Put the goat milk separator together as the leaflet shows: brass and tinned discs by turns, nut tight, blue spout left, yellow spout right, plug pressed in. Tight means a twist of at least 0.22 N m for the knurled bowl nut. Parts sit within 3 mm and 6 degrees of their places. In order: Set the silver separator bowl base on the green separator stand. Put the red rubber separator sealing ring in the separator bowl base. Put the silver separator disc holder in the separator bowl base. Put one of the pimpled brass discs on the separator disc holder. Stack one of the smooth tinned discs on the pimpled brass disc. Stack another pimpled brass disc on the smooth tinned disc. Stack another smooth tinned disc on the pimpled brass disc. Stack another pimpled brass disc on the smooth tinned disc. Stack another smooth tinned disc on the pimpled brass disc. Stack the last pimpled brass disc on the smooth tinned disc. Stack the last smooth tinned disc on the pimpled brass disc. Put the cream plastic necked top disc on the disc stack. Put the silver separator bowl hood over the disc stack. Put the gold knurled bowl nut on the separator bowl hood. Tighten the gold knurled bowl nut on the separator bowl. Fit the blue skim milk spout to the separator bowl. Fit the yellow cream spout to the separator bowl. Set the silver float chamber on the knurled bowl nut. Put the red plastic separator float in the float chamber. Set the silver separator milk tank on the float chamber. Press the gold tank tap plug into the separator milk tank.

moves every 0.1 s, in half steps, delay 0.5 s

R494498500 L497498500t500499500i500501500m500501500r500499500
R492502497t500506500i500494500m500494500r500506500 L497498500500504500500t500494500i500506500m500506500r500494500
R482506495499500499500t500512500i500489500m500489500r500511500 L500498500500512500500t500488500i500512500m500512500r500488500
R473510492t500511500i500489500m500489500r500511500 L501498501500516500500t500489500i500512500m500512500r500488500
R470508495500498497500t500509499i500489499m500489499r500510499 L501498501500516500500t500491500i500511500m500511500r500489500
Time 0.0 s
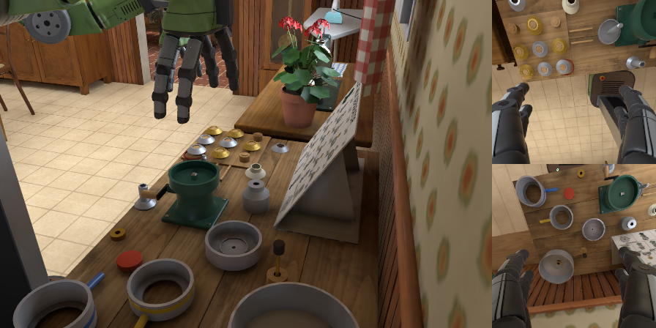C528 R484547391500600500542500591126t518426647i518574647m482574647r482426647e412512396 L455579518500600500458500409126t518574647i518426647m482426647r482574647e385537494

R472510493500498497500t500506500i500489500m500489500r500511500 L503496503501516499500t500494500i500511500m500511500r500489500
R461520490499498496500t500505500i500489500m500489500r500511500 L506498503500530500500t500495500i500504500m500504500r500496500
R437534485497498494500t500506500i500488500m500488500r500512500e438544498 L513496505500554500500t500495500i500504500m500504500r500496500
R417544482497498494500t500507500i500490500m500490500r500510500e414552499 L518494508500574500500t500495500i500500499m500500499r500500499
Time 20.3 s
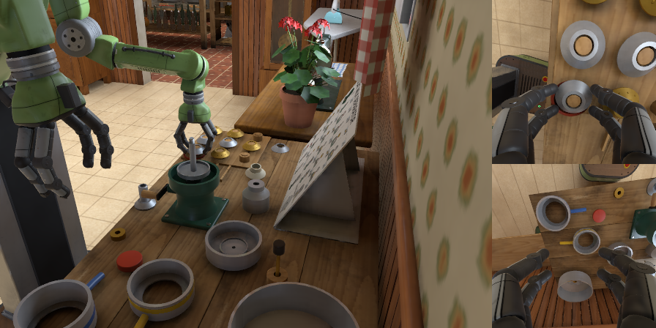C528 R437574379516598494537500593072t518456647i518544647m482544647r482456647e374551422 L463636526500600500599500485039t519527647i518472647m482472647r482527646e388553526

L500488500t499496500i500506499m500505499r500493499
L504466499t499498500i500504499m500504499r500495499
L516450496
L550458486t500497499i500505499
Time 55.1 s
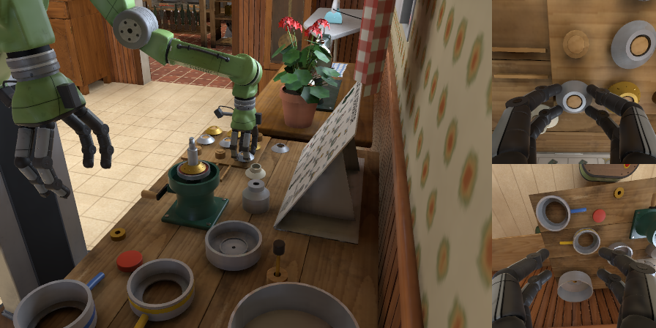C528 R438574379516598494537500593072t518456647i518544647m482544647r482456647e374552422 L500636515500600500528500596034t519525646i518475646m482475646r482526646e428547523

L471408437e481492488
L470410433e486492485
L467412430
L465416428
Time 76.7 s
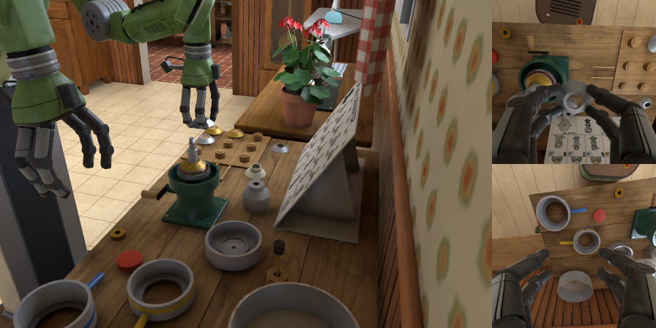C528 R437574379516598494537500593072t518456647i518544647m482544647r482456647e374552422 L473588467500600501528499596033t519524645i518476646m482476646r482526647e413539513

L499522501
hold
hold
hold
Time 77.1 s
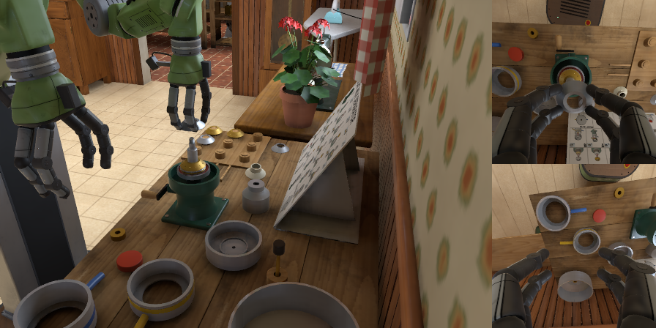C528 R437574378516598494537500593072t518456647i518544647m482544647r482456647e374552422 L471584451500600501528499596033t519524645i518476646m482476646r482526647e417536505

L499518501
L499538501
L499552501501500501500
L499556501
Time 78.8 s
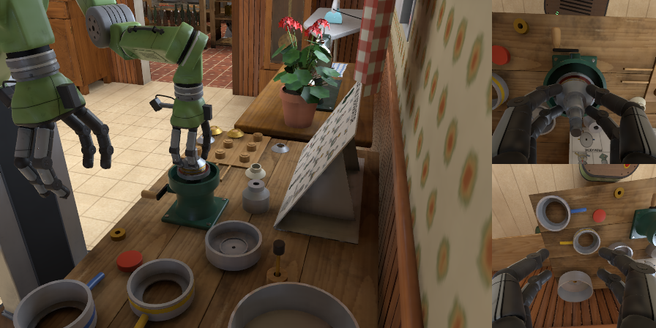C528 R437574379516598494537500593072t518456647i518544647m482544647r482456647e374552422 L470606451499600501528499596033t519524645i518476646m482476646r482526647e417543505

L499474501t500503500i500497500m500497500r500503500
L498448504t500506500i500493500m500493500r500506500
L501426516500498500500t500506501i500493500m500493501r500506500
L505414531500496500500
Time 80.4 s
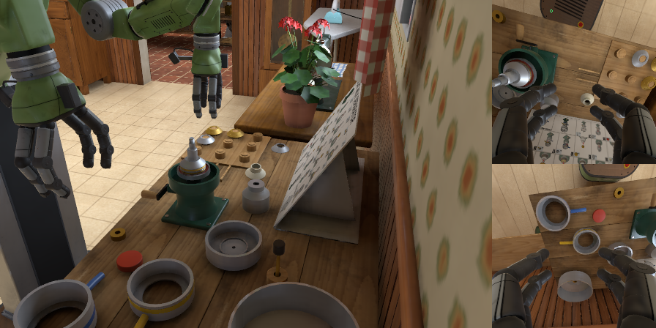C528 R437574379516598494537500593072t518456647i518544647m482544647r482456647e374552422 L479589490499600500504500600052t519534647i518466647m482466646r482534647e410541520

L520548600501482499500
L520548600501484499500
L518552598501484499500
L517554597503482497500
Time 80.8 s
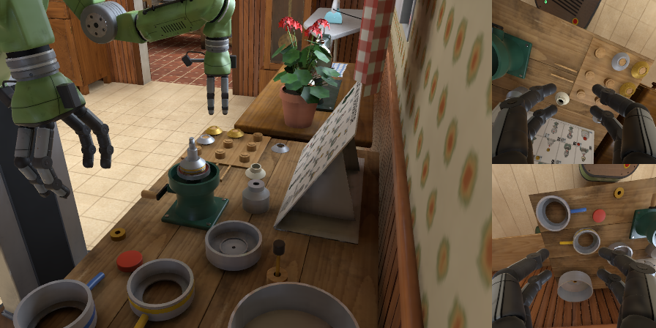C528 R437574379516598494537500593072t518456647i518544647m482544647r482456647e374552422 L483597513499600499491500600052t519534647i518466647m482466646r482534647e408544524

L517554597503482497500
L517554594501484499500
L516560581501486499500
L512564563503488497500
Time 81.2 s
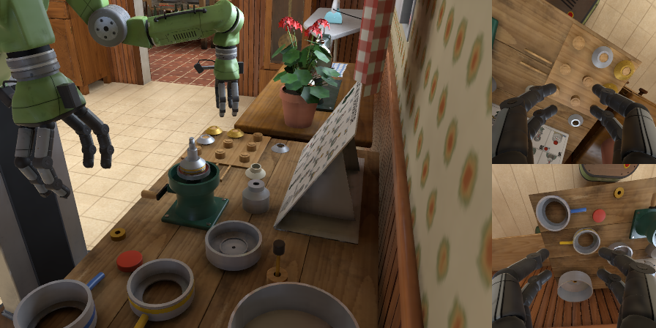C528 R437574379516598494537500593072t518456647i518544647m482544647r482456647e374552422 L488607533499600499478501598052t519534647i518466647m482466646r482534647e411546527

L506556536
L500542514
L499522501501500499500
hold
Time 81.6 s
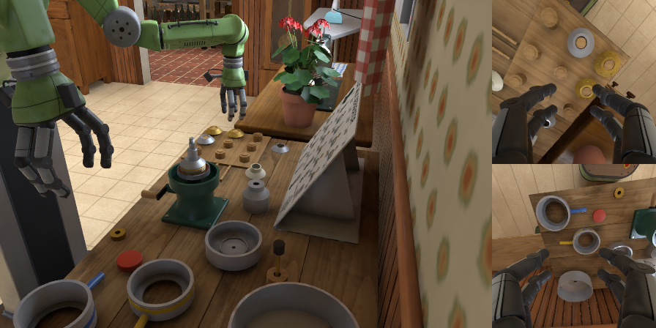C528 R437574379516598494537500593072t518456647i518544647m482544647r482456647e374552422 L491620552499600499467501594052t519534647i518466647m482466646r482534647e418547532

hold
hold
hold
hold
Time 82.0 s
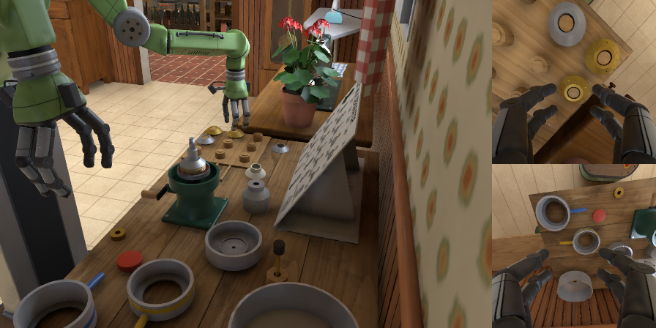C528 R438574379516598494537500593072t518456647i518544647m482544647r482456647e374552422 L492629557500600499464500593052t519534647i518466647m482466646r482534647e421548534

L499516501
L497532500
L497534500
L500524500
L500512500
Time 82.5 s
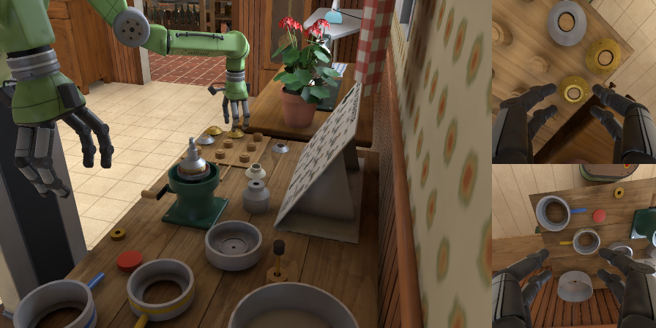C528 R438574379516598494537500593072t518456647i518544647m482544647r482456647e374552422 L492629557500600500464500593052t519534647i518466647m482466646r482534647e421548534

L497504500
hold
hold
Lt500497500i500503500m500502500r500497500
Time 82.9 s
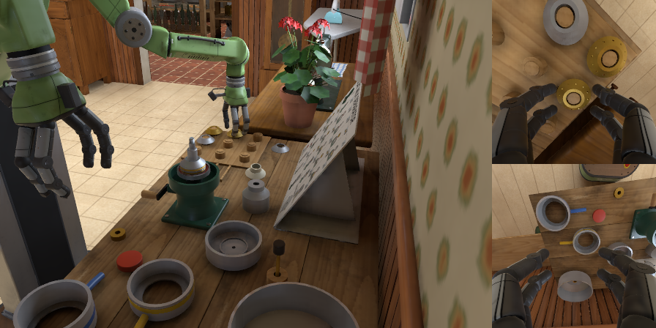C528 R438574379516598494537500593072t518456647i518544647m482544647r482456647e374552422 L492636557500600500464500593052t519534647i518466647m482466646r482534647e423548534

Lt500491500i500508500m500508500r500491500
Lt500488500i500512500m500512500r500487500
Lt500498500i500502500m500502500r500497500
Lt500497498i500506498m500504499r500495498
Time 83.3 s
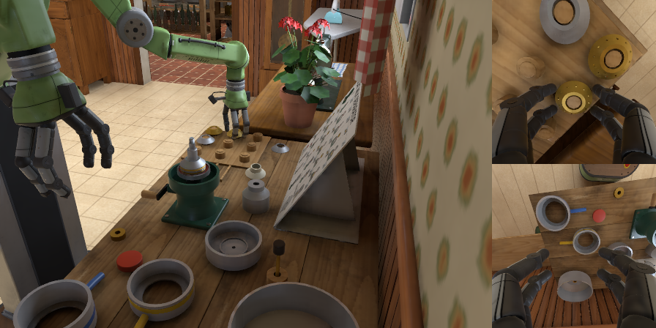C528 R437574379516598494537500593072t518456647i518544647m482544647r482456647e374552422 L492636557500600500464500593052t519534647i518466647m482466646r482534647e423548534

Lt499497498i500507497m500505498r500494497
L497500500t499493498i500510497m500508498r500491497
L497496500i500508499
L499488499r500493499
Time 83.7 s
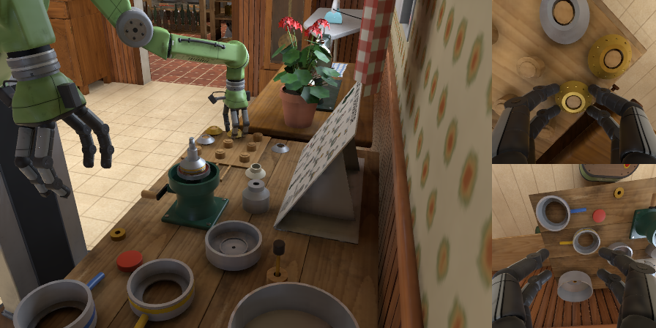C528 R437574379516598494537500593072t518456647i518544647m482544647r482456647e374552422 L492636557500600500464500593038t519526647i518472647m482473647r482527647e423548534

L499466496
L496446487i500508498
L489438456m500506499
L483440426
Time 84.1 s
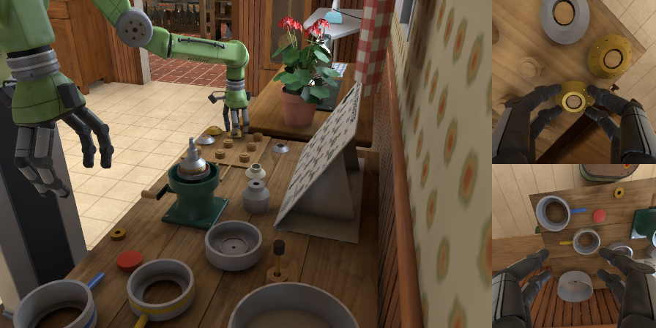C528 R438574379516598494537500593072t518456647i518544647m482544647r482456647e374552422 L492636557500600500464500593034t518524646i518474646m482474646r482525646e423548534

L479446407
L478452400
L478454397
L478454397e476500484
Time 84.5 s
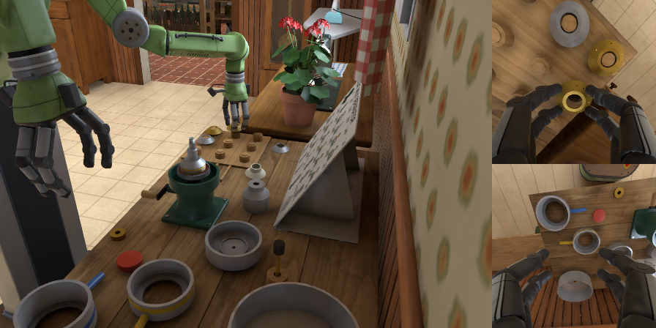C528 R438574379516598493537500593072t518456647i518544647m482544647r482456647e374552422 L491625551500600500464500593033t518523646i518475646m482475646r482525647e419548532

L478454397
L478456397
L478454397
L476454399t500498500
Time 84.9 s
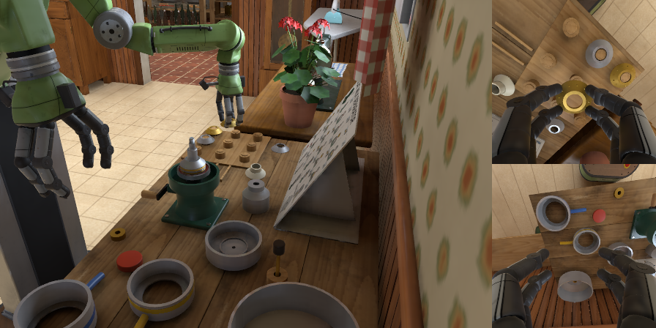C528 R437574379516598494537500593072t518456647i518544647m482544647r482456647e374552422 L487616533500600501464500593032t518523646i518475646m482475646r482526647e410548527

L478454397
L479454399
L479454399
L476454399
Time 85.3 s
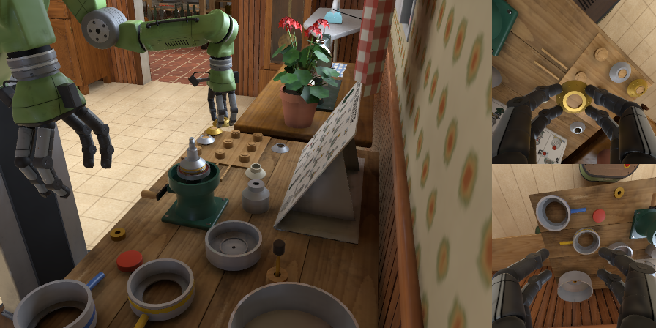C528 R437574379516598494537500593072t518456647i518544647m482544647r482456647e374552422 L483606511500600501464499593032t518523646i518475646m482475646r482526647e407547524

L478452397
L478454397
L478454397e530480458
L476456399e530478453
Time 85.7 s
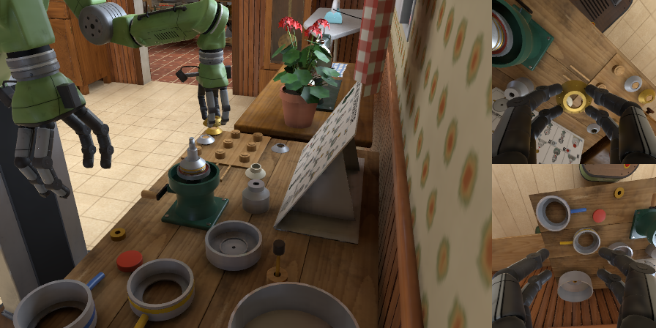C528 R437574379516598494537500593072t518456647i518544647m482544647r482456647e374552422 L479597490500600501464500593033t518523646i518475646m482475646r482526647e409543521

L477468406e525478454
L481488419e521484458
L489512453e512498475
L495526483e503512492
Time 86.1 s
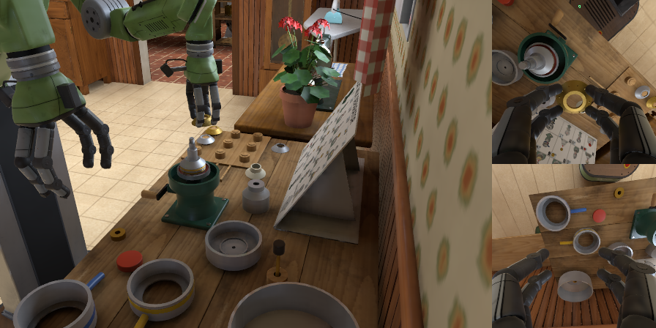C528 R437574379516598494537500593072t518456647i518544647m482544647r482456647e374552422 L474587468500600500464500593033t518523646i518475646m482475646r482526647e414538513

L497522500i499507498m499505500r499491498
hold
hold
Li499507498m499505499r499491497
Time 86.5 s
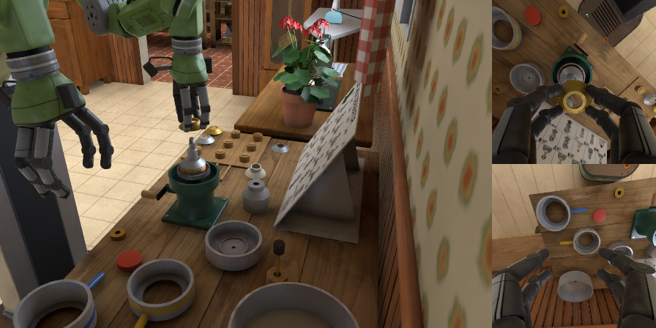C528 R437574378516598494537500593072t518456647i518544647m482544647r482456647e374552422 L471585451500600501464499593032t518523646i518475646m482475646r482526647e418535505

L500504503
L500526503
L499550501500500503500
L499564501
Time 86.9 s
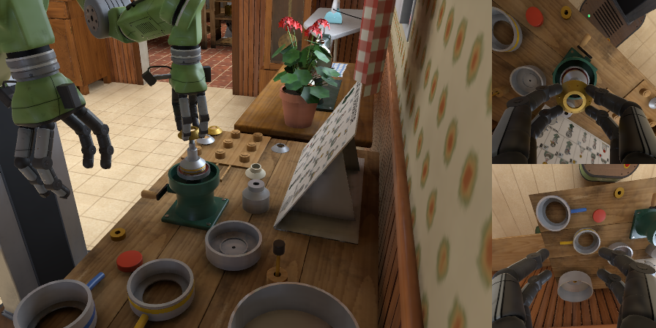C528 R437574379516598494537500593072t518456647i518544647m482544647r482456647e374552422 L471587451500600500464500593033t518523646i518475646m482476646r482526647e417537505

L501566501501500501500
L500552503501500501500i499507498m499505499r499491497
L500532503i499507498m499505499r499491497
L497514503i499507498m499505499r499491497
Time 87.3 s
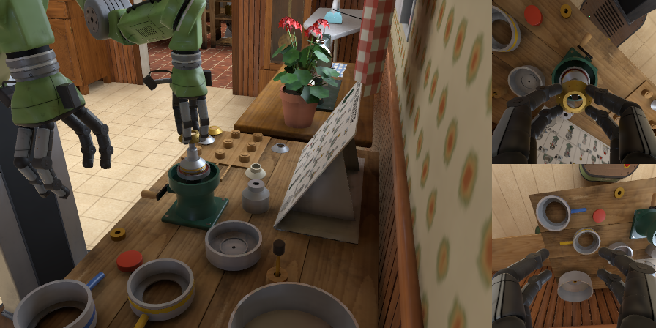C528 R437574378516598494537500593072t518456647i518544647m482544647r482456647e374552422 L470593451499600500464500593033t518523646i518475646m482476646r482526647e417539505

Li499507498m499505499r499491497
Li499507498m499505499r499491497
Li499507498m499505499r499491497
Li499506498m499504499r499493498
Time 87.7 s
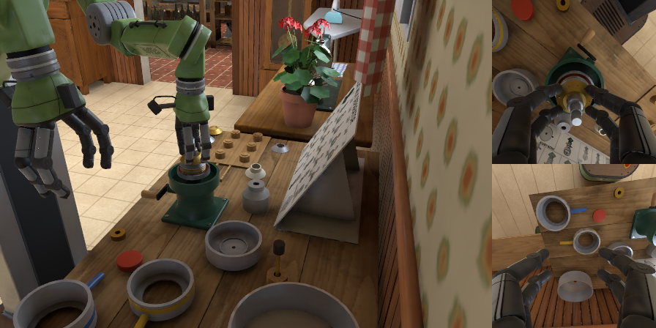C528 R438574378516598494537500593072t518456647i518544647m482544647r482456647e374552422 L471604451497600501464498593033t518524646i518475646m482476646r482526647e418541505

L500498500t500499500i500502500m500501500r500498500
Lt500501500i500499500m500499500r500501500
L499496501t500502500i500498500m500499500r500501500
L497492503t500503500i500498500m500498500r500502500
L498472504t500503500i500497500m500497500r500503500
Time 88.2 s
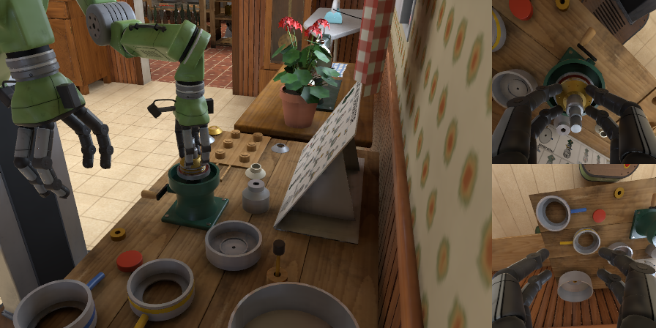C528 R437574379516598494537500593072t518456647i518544647m482544647r482456647e374552422 L471605451497600501464498593033t518524646i518475646m482476646r482526647e418541505

L500446506t500506500i500494500m500493500r500506500
L499422517500498500500t500507500i500493500m500493500r500506499
L497416535500496500500
L496438569500492500500r500503500
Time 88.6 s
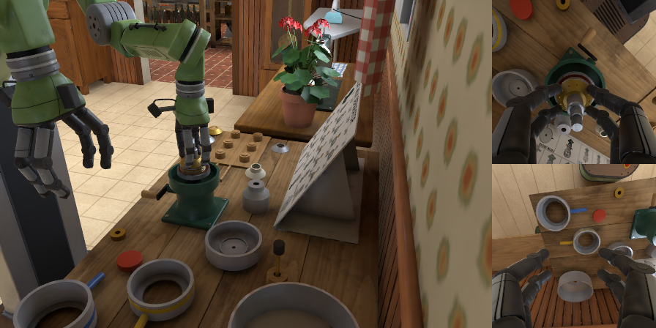C528 R437574378516598494537500593072t518456647i518544647m482544647r482456647e374552422 L471604451497600501464498593037t518526646i518473647m482474646r482527647e418541505

L496472597501488501500
L496504613501486501500
L496522616501486501500t500501501
L495534614501486499500e455526545
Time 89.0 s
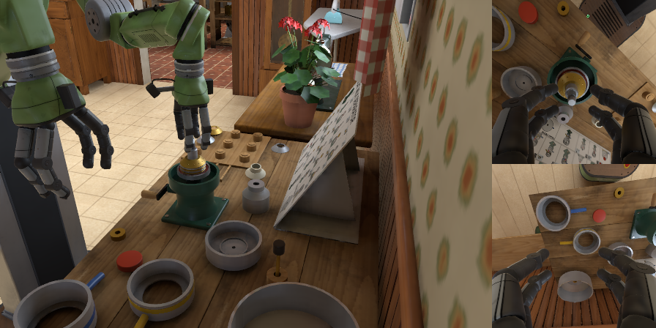C528 R437574378516598494537500593072t518456647i518544647m482544647r482456647e374552422 L471588456498600500462499593050t518533646i518467647m482467646r482533646e417537507

L495540612501486499500
L495544609501488499500
L495548609503488500500
L495552606501488499500
